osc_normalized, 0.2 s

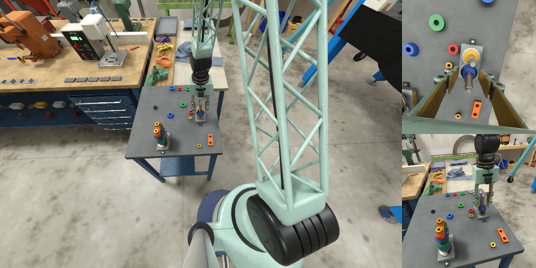R 652 180 99, -1 0 -100, 0 -100 0, 61. Camera 49 207 793, 51 -3 -86, -5 -100 0

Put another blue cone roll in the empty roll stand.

[0.002, 0.001, 0.164, 0.000, 0.000, 0.000, 0.31]
